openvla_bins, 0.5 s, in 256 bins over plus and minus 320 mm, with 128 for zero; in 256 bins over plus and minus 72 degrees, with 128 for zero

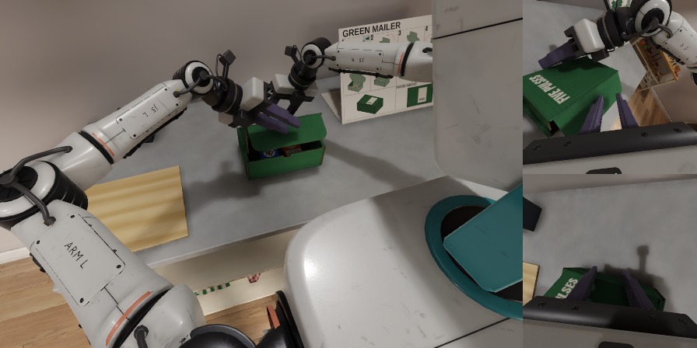R 40 -174 838, -37 46 81, 90 -4 43, 61. L 69 -121 643, 76 20 62, 65 -24 -72, 30. Base. Camera 624, -3 -62 -78

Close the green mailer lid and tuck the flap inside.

128 128 128 128 128 128 121 128 135 136 182 116 134 60 128 128 128
